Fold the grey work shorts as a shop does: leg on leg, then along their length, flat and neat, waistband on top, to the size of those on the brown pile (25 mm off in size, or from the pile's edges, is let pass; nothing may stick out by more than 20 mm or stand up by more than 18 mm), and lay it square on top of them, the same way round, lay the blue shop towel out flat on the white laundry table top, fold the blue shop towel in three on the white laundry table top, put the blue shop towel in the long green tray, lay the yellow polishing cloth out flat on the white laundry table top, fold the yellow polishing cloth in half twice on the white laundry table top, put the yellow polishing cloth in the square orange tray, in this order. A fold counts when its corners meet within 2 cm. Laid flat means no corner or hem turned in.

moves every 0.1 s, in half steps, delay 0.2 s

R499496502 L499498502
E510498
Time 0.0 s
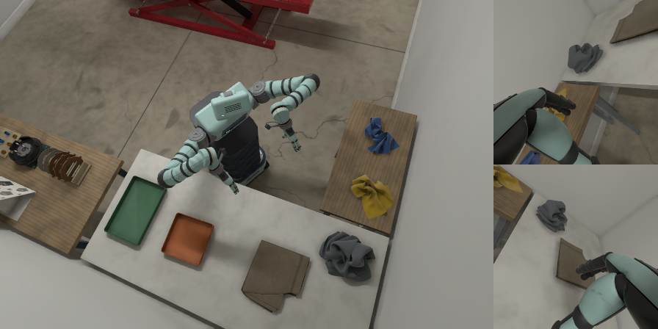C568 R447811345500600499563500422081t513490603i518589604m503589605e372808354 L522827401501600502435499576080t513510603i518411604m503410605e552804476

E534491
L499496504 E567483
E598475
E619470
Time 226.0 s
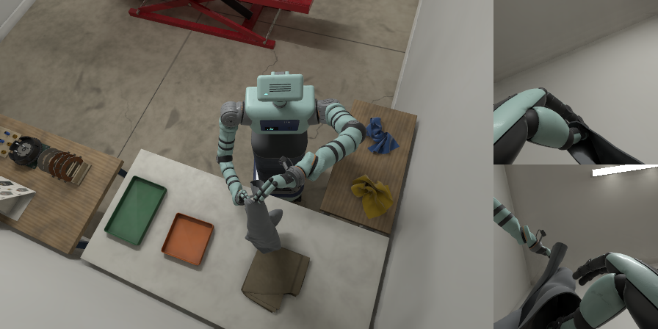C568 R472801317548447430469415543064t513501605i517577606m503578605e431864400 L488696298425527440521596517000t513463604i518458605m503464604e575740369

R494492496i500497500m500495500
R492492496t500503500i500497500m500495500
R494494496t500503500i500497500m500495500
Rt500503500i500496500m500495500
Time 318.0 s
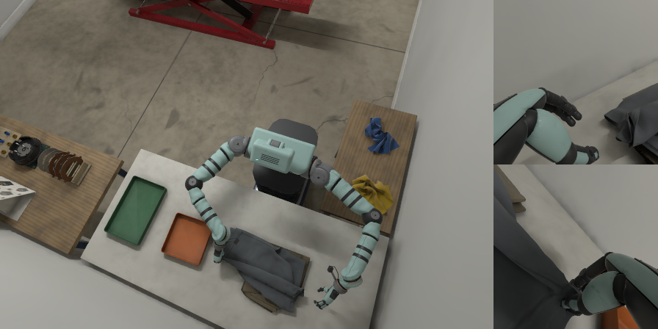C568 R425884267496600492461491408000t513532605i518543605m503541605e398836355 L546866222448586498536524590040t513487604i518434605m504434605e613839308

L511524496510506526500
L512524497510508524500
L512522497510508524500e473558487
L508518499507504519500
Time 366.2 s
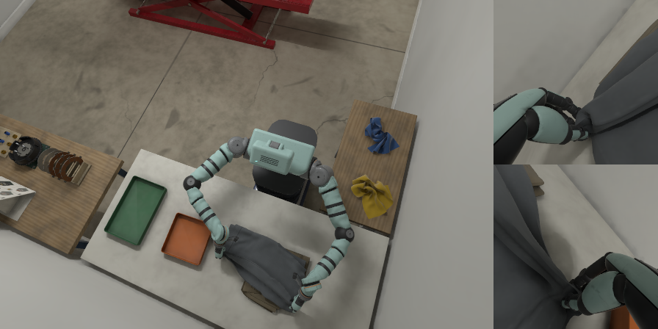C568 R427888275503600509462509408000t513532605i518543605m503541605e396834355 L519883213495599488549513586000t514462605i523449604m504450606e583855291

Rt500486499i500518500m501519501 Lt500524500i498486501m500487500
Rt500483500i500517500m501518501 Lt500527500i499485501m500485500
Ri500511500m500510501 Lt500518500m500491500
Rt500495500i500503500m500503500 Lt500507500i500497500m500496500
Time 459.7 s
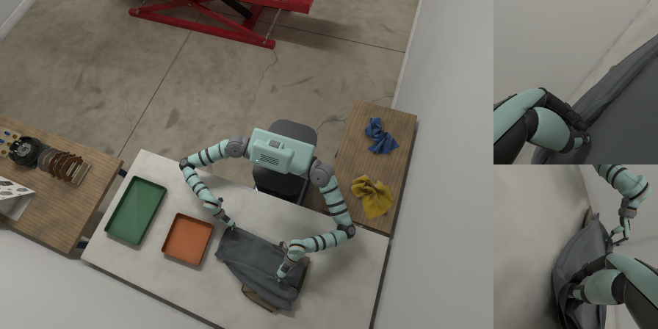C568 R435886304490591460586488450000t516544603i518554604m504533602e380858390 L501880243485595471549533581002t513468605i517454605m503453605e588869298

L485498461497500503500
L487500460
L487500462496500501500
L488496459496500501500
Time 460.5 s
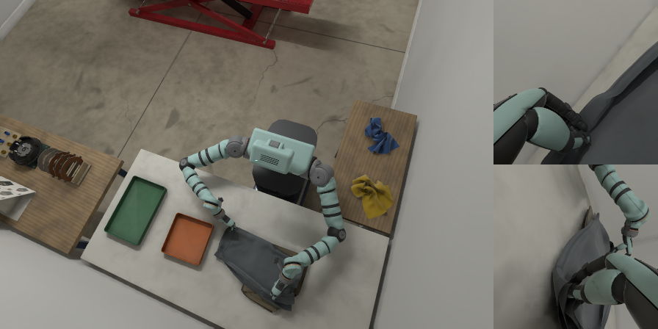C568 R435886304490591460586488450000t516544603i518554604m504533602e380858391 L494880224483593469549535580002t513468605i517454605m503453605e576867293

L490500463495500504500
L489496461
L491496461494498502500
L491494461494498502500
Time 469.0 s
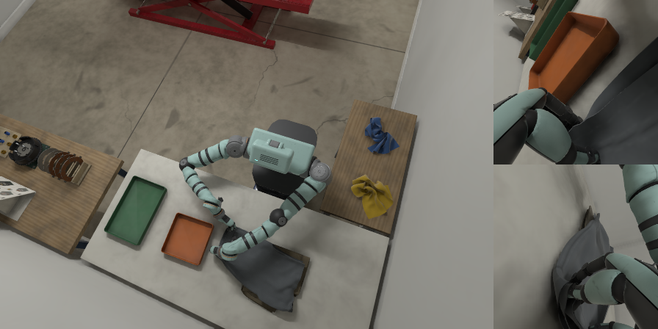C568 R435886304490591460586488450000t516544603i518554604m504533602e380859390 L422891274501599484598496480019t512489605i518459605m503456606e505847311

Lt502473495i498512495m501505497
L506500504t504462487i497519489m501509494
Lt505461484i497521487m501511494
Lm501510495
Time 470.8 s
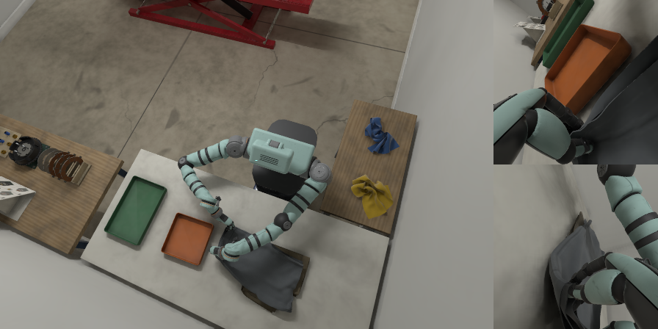C568 R435878304496591458586482452000t516544603i518554604m504533602e379855391 L423882273492598484598504479003t512478604i517463604m504463604e510849306

R504486500499500498500 L507480502500500504500
hold
hold
L503496503
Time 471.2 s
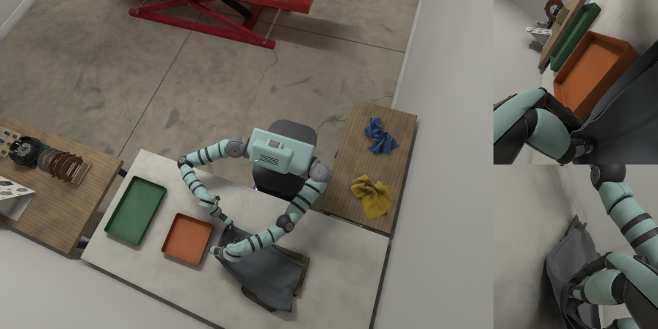C568 R435875304498591458586480453000t516544603i518554604m504533602e379854392 L423877272489598485598508479003t512478604i517462604m504463604e513849304

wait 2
R501492504 L503490503501500502500
R500486504 L502484506501500504500
R495480504 L498478507500500506500e504492494
R491474505 L495474508499498509500
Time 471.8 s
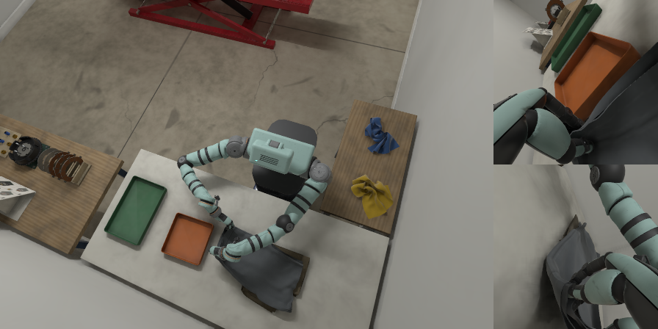C568 R435875304498591458586480453000t516544603i518554604m504533602e379854392 L423876272488598485597509479003t512478604i518462604m504463604e513849304

R490474506 L493476509499498509500
R490478506 L491478510501498508500
R486482508 L488480509499498509500
R484484508 L487482510497498510500
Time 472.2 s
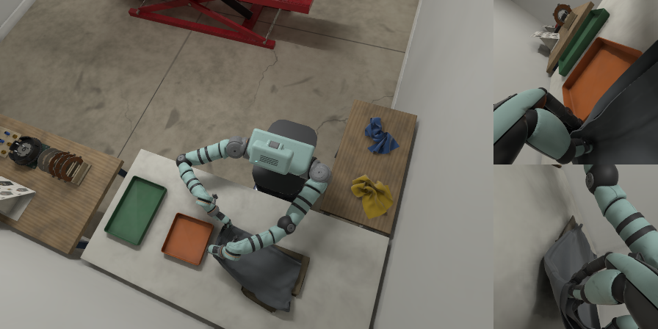C568 R432870305498591458586480453000t516544603i518554604m504533602e378851393 L421872274482597485597514481003t512478604i518462604m504463605e514848302

R483486511 L485486512497500510500
R481488512 L484486513499500509500
R485490510 L485488512498500507500m501511493
R488494509 L491492510498500507500
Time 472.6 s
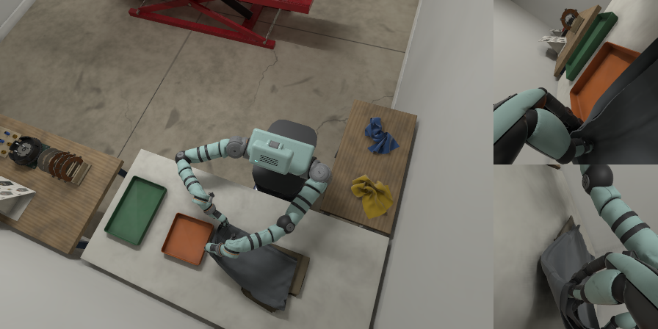C568 R428867307498591458586480453000t516544603i518554604m504533602e377849396 L416869276476596483596521481003t512478604i518462604m504463605e513848303

R493496505
hold
hold
L503496503
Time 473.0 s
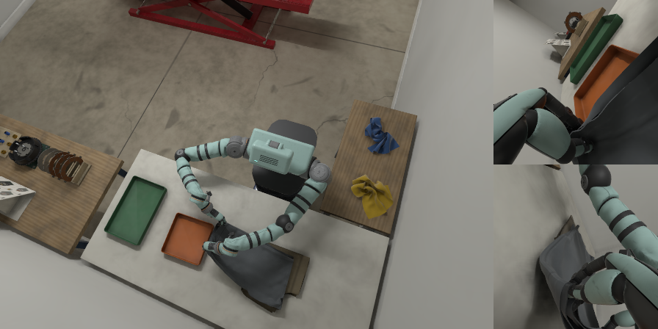C568 R426867308498591458586480453000t516544603i518554604m504533602e377847399 L414868277473595483595524481003t512478604i518462604m504463605e512848304

hold
R505494502 L505492502
R511482500497498499500 L512482498
R517468495497498497500 L521466492499500503500
R524456491498498494500 L529452487
R530448488498498494500 L536444482499500503500
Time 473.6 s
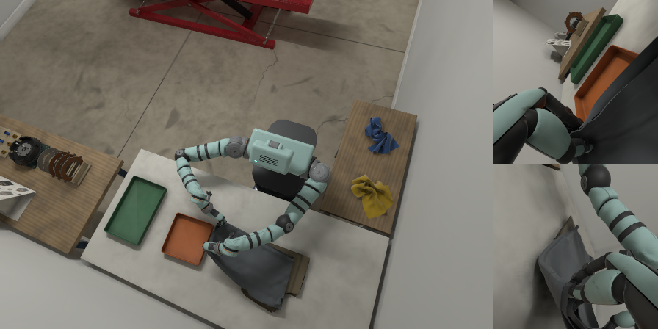C568 R426865308498590457586479454000t516544603i518554604m504533602e377847399 L415867276473595483595524481003t512478604i518462604m504463605e513848303

R532444488496498495500 L538442483499498503500
R534444487495496493500 L540444487500498504500
R535448486495496493500 L542448486
R535450484495498493500 L545452483499500503500
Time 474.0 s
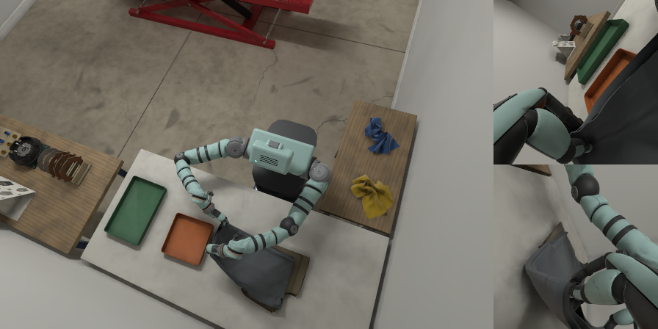C568 R432855305502589455586475455000t516544603i518554604m504533602e378845392 L421856273471594482595526482003t512478604i518462604m504463605e518844299

R539454485495498493500 L545454483500500504500
R544456485496498495500 L547454484500500504500
R546456486496498495500 L549452483498500505500
R548458486496498495500 L551452482498500505500
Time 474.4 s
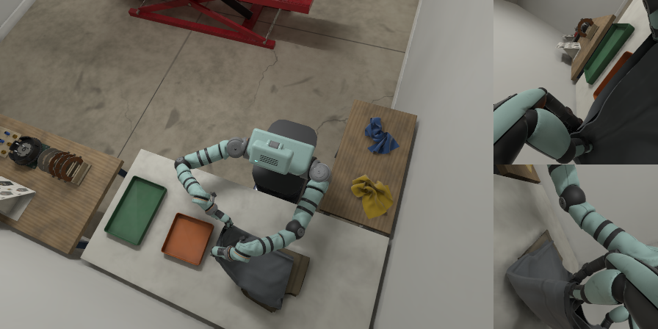C568 R440845301508588452586470458000t516544603i518554604m504533602e380842384 L430846269469593481594528482003t512478604i518462604m504463605e525842295

R551458482496498495500 L553456482500498504500
R555460481496498495500 L553460482500498506500
R554466479496498495500 L554466479498500507500
R554472479496498495500 L558472478498500505500
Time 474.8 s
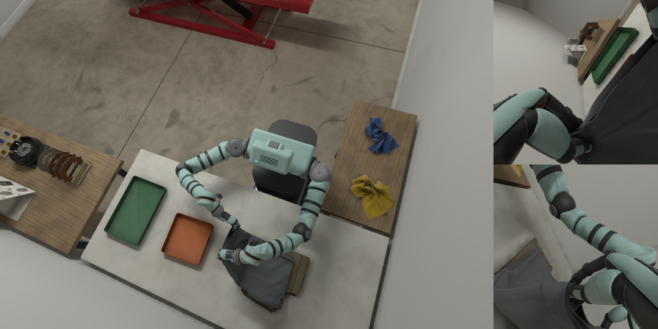C568 R450836296512586451585466460000t516544603i518554604m504533602e384839374 L440837264466592480593531483003t512477604i518462604m504462605e532840291

R556476478496498495500 L559478479498498505500
R557482480 L559486479498498507500
R559488481497498497500 L559492479500500506500
R561494481496498495500 L561492481500500504500
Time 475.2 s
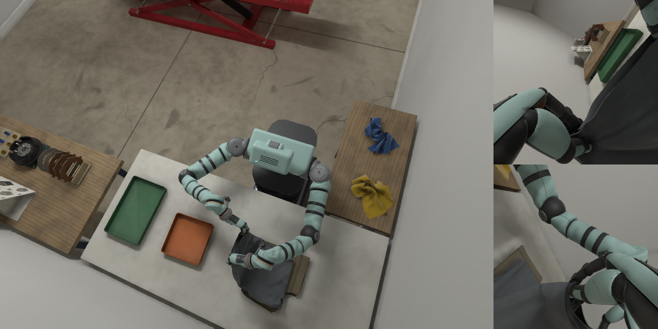C568 R462830291515585449585462463000t516544603i518554604m504533602e390836363 L452831259462590478592535483003t511477604i518461604m504462605e541841289

R560494477498498494500 L560492479498500505500
R560494477498498494500 L562494478498500505500
R562496478496500495500 L564494477498498507500
R559496481497500497500 L560494479498498507500i496522486
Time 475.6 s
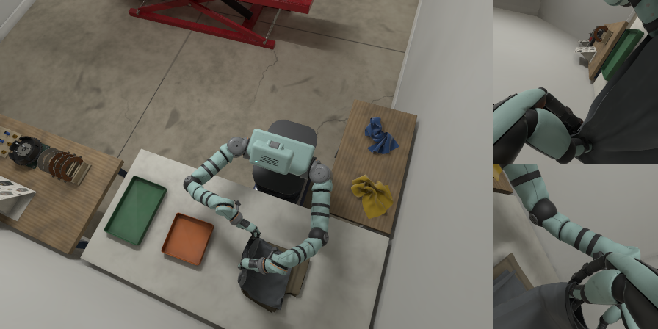C568 R475829285518583448584459464000t516544603i518554604m504533602e397835354 L464830254458588478590539483003t511477604i518461604m504462605e551844287

R546494486497498497500 L547494484
R531496492 L532496488
L513498495500500500500
R501496502
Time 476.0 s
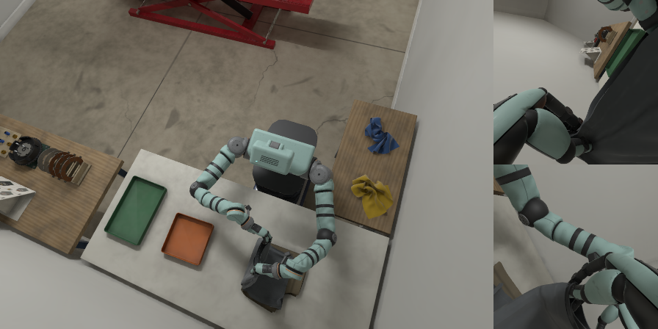C568 R487828280521582447584457466000t516544603i518554604m504533602e406834346 L477829248454586476589543483003t511477604i518461604m504462605e560846286

hold
hold
hold
hold
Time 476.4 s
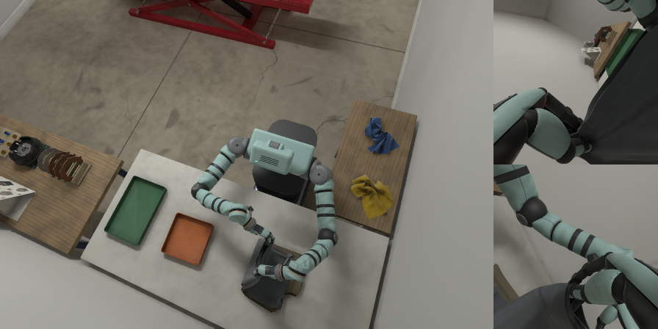C568 R489828279521582446583456466000t516544603i518554604m504533602e407834345 L479830247454586476589543484002t511477604i518461604m504462605e561847286

R500498504
R498498505
hold
hold
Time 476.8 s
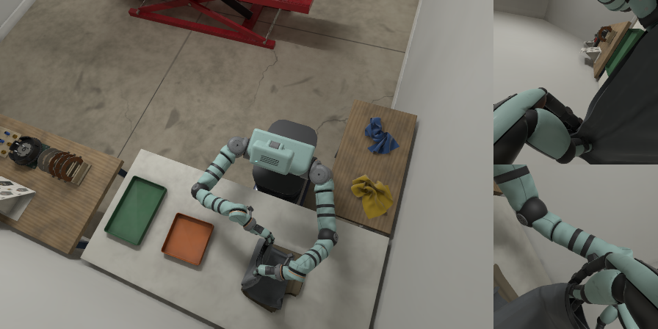C568 R489828280521582446583456466000t516544603i518554604m504533602e407835345 L479830247454586476589543484002t511477604i518461604m504462605e561846286

hold
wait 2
Le513484501
L500496504e532464500
Le535456501
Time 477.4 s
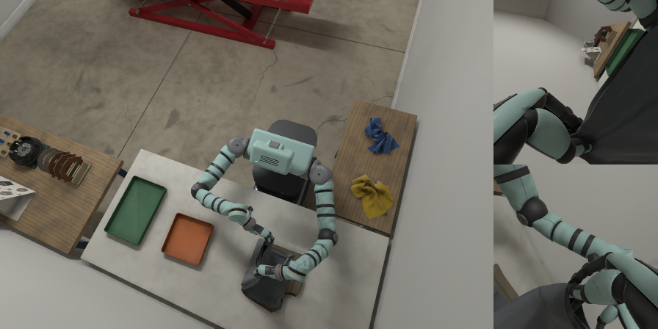C568 R488828280521582446583456466000t516544603i518554604m504533602e407835345 L479830247454586476589543484002t511477604i518461604m504462605e561846286

Le531454503
Le528450506
R500496504 L501496502e522452507
Le516454509
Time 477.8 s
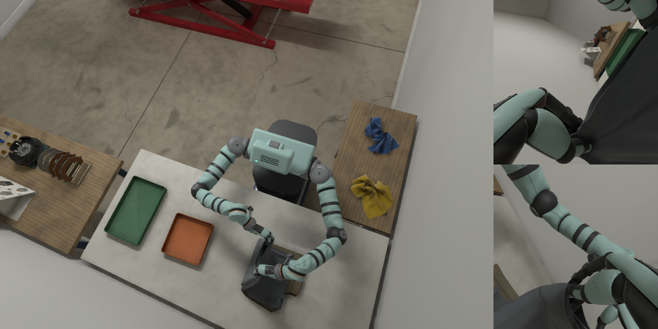C568 R488828280521582446583456466000t516544603i518554604m504533602e407835346 L479830248454586476589543484002t511477604i518461604m504462605e569837287

L501496502e508468505
hold
hold
hold
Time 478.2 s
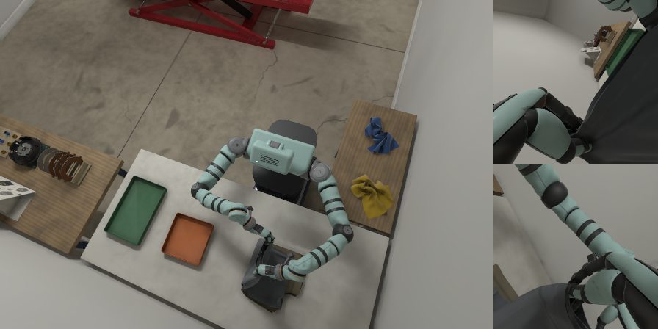C568 R488828280521582446583456466000t516544603i518554604m504533602e407835346 L479830248454586476589543484002t511477604i518461604m504462605e574827289

hold
hold
hold
R512500498 L510500498499500503500
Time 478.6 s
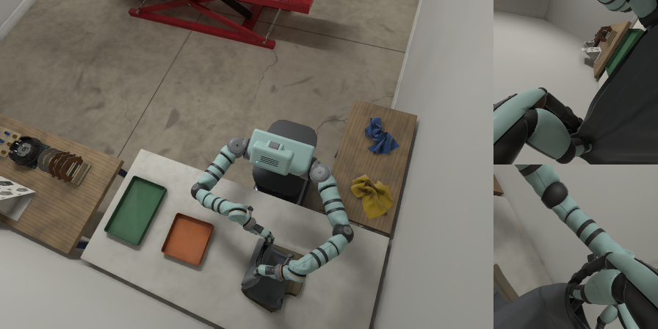C568 R488828280521582446583456466000t516544603i518554604m504533602e407835345 L479829247454586476589543484002t511477604i518461604m504462605e574827289

R525504492 L523502493
R538506487 L537506490499500503500
R547508484 L544510487498500505500
R547510484 L546514486
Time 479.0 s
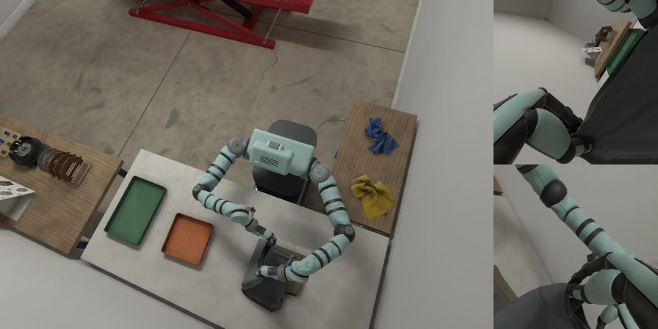C568 R492829278521582446583456466000t516544603i518554604m504533602e409835344 L482830246453585476588544484002t511477604i518461604m504462605e576828289

R544514485 L544516485499498503500
R542516488 L541516484499498503500
R541516488 L540516487498500505500e520516507
R537518490 L538518487498500505500
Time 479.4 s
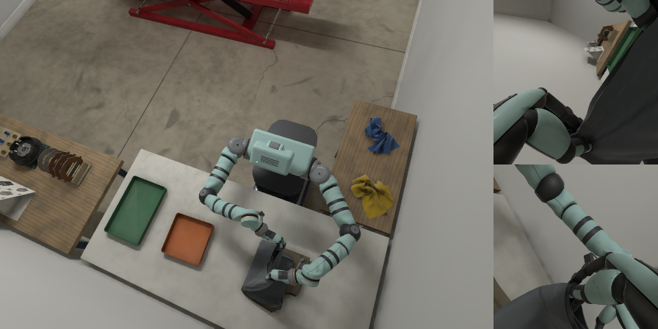C568 R502833274521582447583457466000t516544603i518554604m504532602e417836339 L492834242451583475587547484002t511477604i518461604m504462605e583832290

R536520493 L537520490
R532524490 L534524489499498503500
R532526488 L532522488e510534503
R531530490 L529526491498498501500
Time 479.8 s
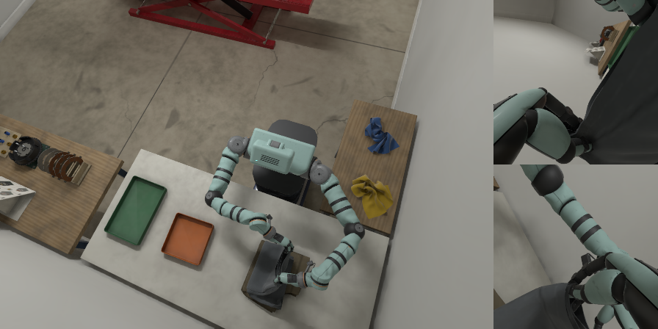C568 R511838271521582446583456466000t516544603i518554604m504533602e424837336 L501839238448581474586549484002t511477604i518461604m504462605e589835292

R529532491501502502500 L529530493498498501500
R528534494 L528534494
R528540495 L525540492498498501500e501540504
R526542496501500502500 L523542493
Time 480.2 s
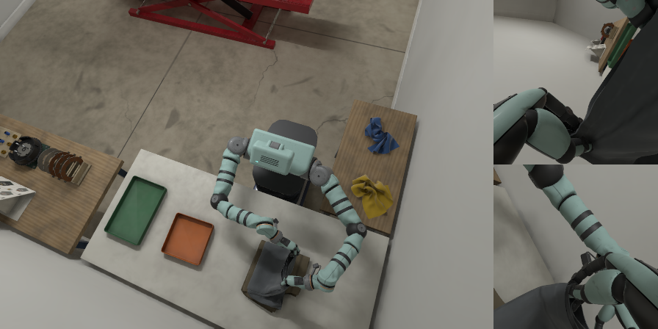C568 R518845267520582447584457465000t516544603i518554604m504532602e431841333 L508847235448580472585550485002t511477604i518461604m504462605e593841294

R522540496 L521542494501498502500
R516532498 L516532496
R511520500500502500500 L509520501
R503510501 L503508503
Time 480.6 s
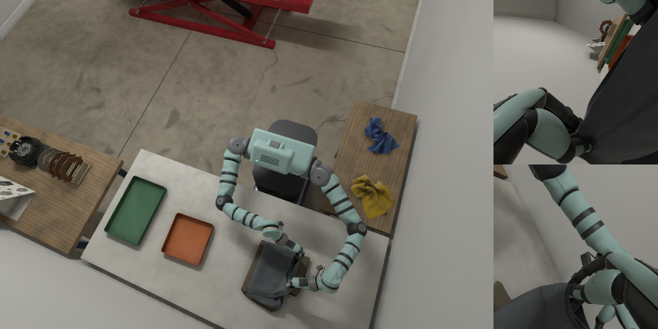C568 R523855265519583447584459465000t516544603i518554604m504533602e436846332 L513856233447580471585551486002t511477604i518461604m504462605e596849296

hold
R500496504
hold
hold
hold
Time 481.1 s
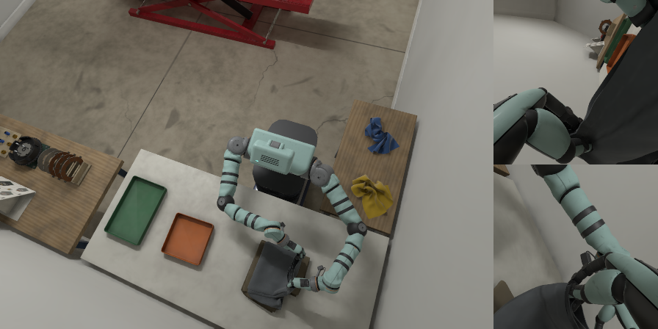C568 R524857265518583447584459464000t516544603i518554604m504532602e438848332 L514859233447580471585551486002t511477604i518461604m504462605e596850296

L497494503
L495494504
hold
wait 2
R492482507 L493482505
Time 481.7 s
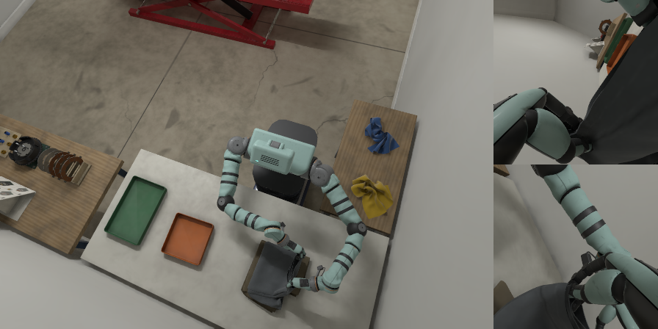C568 R524857265518583447584459464000t516544603i518554604m504532602e438848332 L513859233447580471585551486002t511477604i518461604m504462605e596850296

R485466510 L485466506
R477450513 L474452510499502498500
R472442515499498498500 L467442515
R465438516 L463440516499502498500
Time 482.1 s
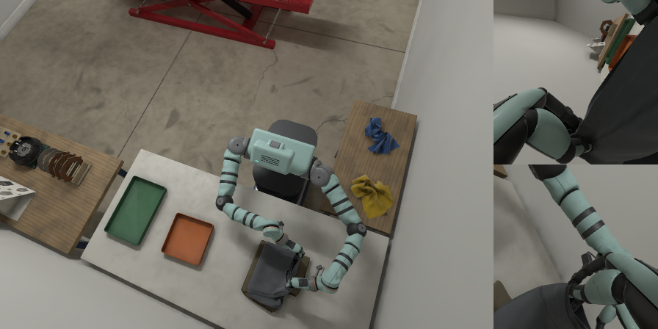C568 R522853266518583447584459464000t516544603i518554604m504533602e436846332 L511854234447580472585551486002t511477604i518461604m504462605e595849295

R463440516 L461442515499504498500
R460444518 L459446516501504497500
R456450519 L459448520
R454448520 L455448522501502497500
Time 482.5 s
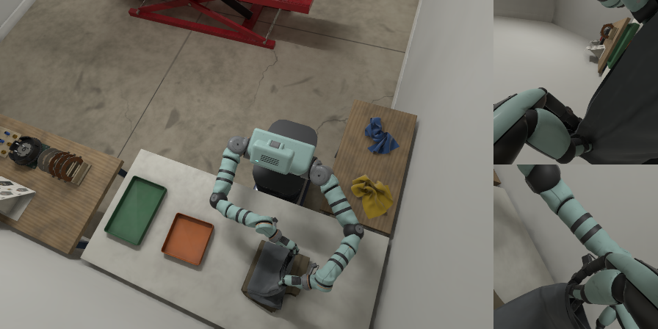C568 R515840268519583447584458465000t516544603i518554604m504533602e430839334 L503842237448581473586549484002t511477604i518461604m504462605e590842292

R451450523 L453448523502502495500e461462487
R449454524 L449452524502500495500
R447462525501500502500 L447458525500500496500
R446474527501502502500 L444472526500502496500
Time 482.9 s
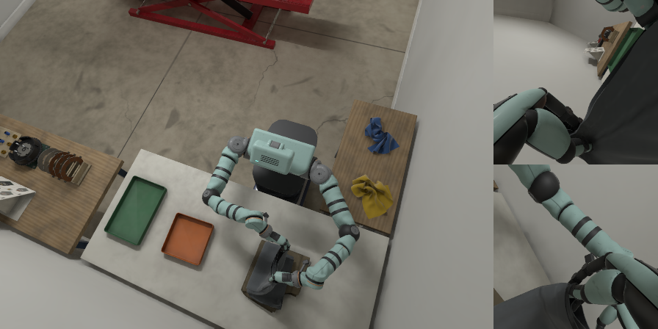C568 R504830273520583447584458465000t516544603i518554605m504532602e422833337 L493831241451583475587546484002t511477604i518461604m504462605e583835290

R444486528501502502500 L440486528500502496500
R442492527503502503500 L439492526
R441496525 L445496524
R453498523503500503500 L457496521
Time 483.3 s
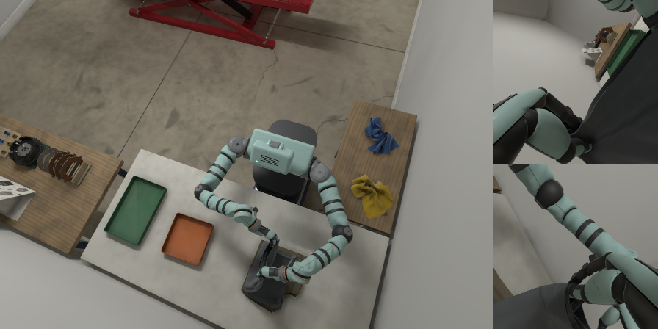C568 R492826278518583447584459464000t516544603i518554605m504533602e412831342 L481827246454585476589543483002t511477604i518461604m504462605e574830288

R469496519 L472498517
R485496510501500502500 L487496510
hold
hold
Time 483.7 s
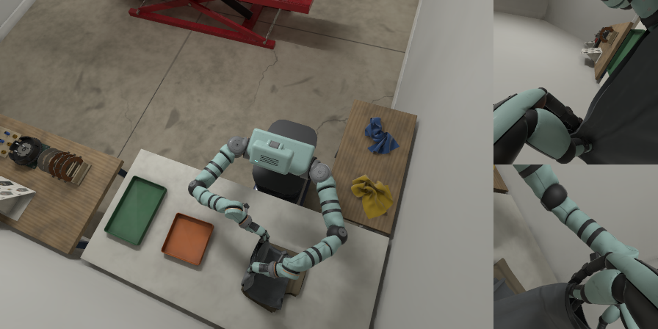C568 R483826282516584448584461463000t516544603i518554605m504533602e404831348 L472827250454585476589543483002t511477604i518461604m504462605e569829287

R501496504
hold
L501496504
hold
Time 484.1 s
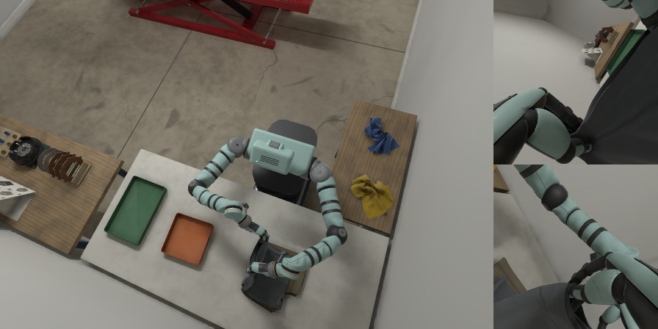C568 R482826282516584449585462463000t516544603i518554605m504533602e404831348 L472827250454585476588544483002t511477604i518461604m504462605e568829287

hold
hold
hold
hold
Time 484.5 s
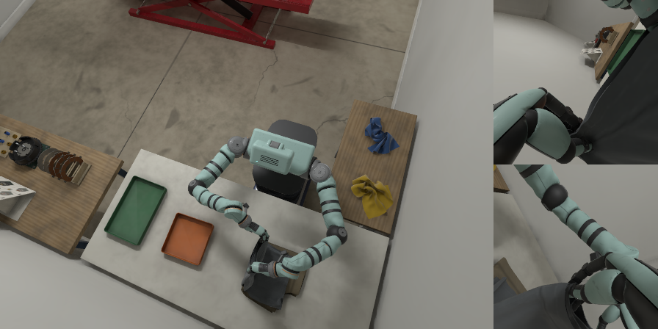C568 R482826282516584449585462463000t516544603i518554605m504533602e404831348 L472827250454585476588544483002t511477604i518461604m504462605e568829287

hold
hold
hold
hold
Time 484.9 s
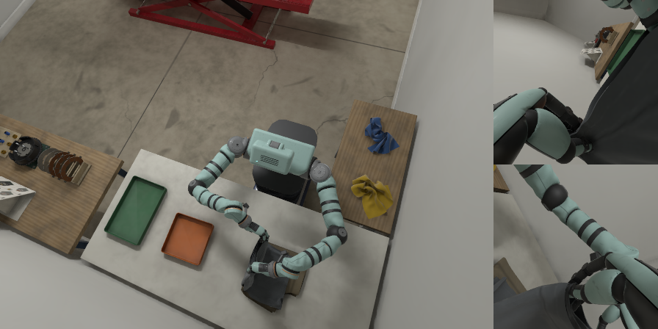C568 R482826282516584449585462463000t516544603i518554605m504533602e404831348 L472827250454585476588544483002t511477604i518461604m504462605e568829287

hold
R503508503 L503510501
R509520501 L506522500
R514532497 L512534498
R519540495 L517542493e515524501
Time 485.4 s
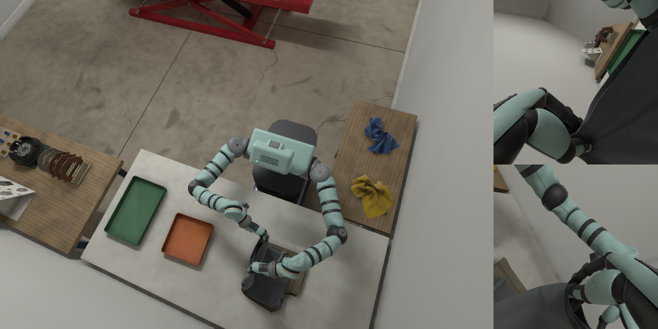C568 R483827282516584448585462463000t516544603i518554605m504533602e404832348 L472828250454585476588543483002t511477604i518461604m504462605e569830287

R521542494 L519546493499500503500
R521540494501502502500 L521542494
R523538493 L525540492499500503500
R528536494501500502500 L528538494499500503500
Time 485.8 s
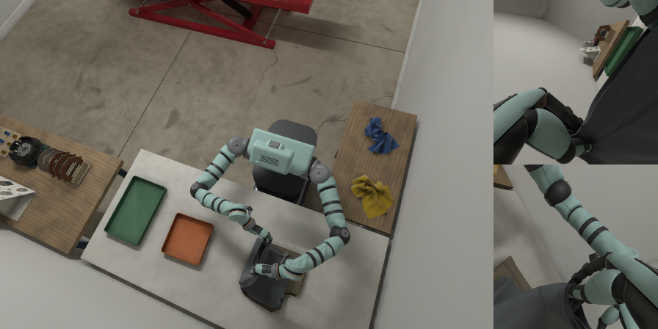C568 R487836280516584449585462463000t516545603i518554605m504533602e406837346 L476838248453585476588544483002t511477604i518461604m504462605e573835287

R531536492501500504500 L531536492500500504500
R532536490501502504500 L533536491500500504500
R532534490 L533536491
R531536490501502502500 L533534491499498503500
